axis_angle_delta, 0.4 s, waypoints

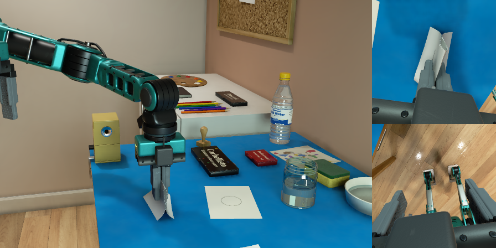R 409 24 227, 0 0 -100, 0 -100 0, 94. L 590 278 33, 0 0 -100, -70 -72 0, 6. Camera 1008 -353 415, -47 83 -29, 87 50 2

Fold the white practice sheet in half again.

left position: 0.0 0.0 0.8; rotation: 0.53 -0.83 -0.20 0.1; gripper: 0.5
